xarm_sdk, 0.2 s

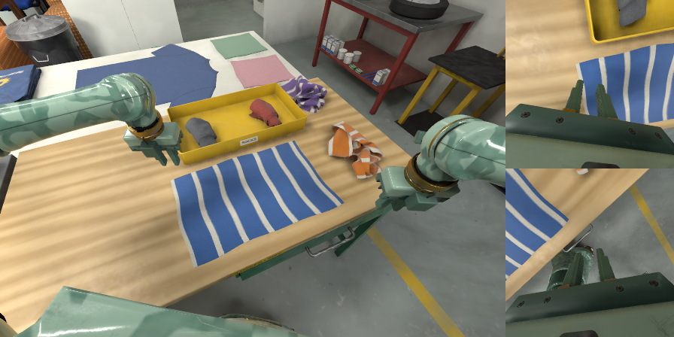R 407 -243 980, 12 -2 -99, 9 -100 3, 24. L 452 292 968, 11 -2 -99, 17 -98 4, 24. Base. Head 10 52. Camera 127 13 1406, 61 11 -79, 17 -99 0
right.set_servo_cartesian([407.3, -243.2, 979.8, 178.3, -6.5, 5.4])
right.set_gripper_position(189)
left.set_servo_cartesian([452.4, 291.8, 968.2, 178.0, -6.3, 10.0])
left.set_gripper_position(184)
base.move(0.0, 0.0, 0.0)
head.move(9.9, 52.0)

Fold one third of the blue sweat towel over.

right.set_servo_cartesian([397.8, -197.1, 978.4, 177.8, -5.5, 8.5])
left.set_servo_cartesian([451.6, 294.7, 965.7, 177.5, -5.3, 14.1])
base.move(0.0, 0.1, 0.0)
